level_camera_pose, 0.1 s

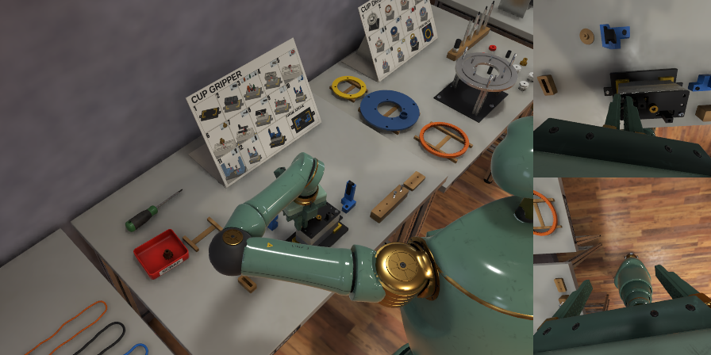R 756 952 879, 0 100 0, 82 0 -57, 110. L 87 1085 760, 0 100 0, 88 0 47, 8. Base. Camera 1184, 0 76 65, 100 0 0
R689738470500600500582500443110 L522771440500600500588500547008 B500500500

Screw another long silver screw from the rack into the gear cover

L522771440500600500600500506000
